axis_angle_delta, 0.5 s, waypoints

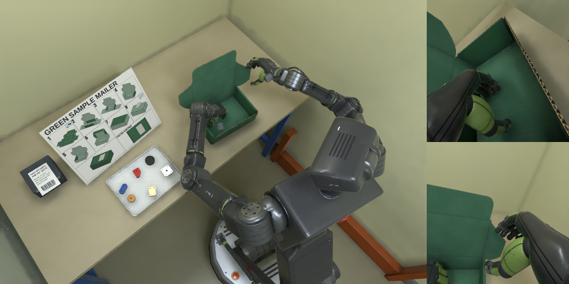R 580 -139 251, 36 33 -87, 92 -25 29, 58, tips 15 10 124, 21 83 125, 4 83 125, -13 84 121, -28 86 110. L 557 14 17, 1 0 -100, -27 96 -1, 58, tips 15 -10 124, 21 -84 125, 4 -83 125, -12 -84 121, -28 -86 109. Base. Camera -31 475 1280, 35 -28 -89, -48 -87 8

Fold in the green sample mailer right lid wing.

right position: 1.6 2.0 2.5; rotation: -0.82 0.18 0.54 21.4; gripper: 5.8; thumb: 0.0 0.0 0.0; index: 0.0 0.0 0.0; middle: 0.0 0.0 -0.1; ring: 0.0 0.0 0.0; little: 0.0 0.0 0.0
left position: -0.2 0.4 -1.5; rotation: 0.57 0.37 0.73 1.0; gripper: 4.3; thumb: 0.0 -0.9 0.0; index: 0.0 0.1 0.0; middle: 0.0 0.1 0.1; ring: 0.0 0.0 0.0; little: 0.0 0.0 0.0
base: 0.0 0.0 0.0
